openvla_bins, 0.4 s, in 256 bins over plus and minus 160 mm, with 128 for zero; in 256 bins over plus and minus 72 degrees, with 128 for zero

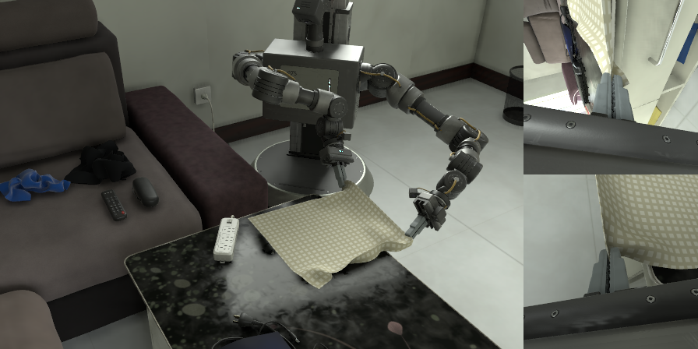R 267 30 1815, 17 92 -34, -80 -7 -59, 2. L 430 173 1590, -67 67 -31, 49 72 50, 2. Camera 1026, 0 -85 -53

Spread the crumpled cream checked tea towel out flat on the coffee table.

128 128 129 128 128 128 0 128 128 128 128 128 128 1
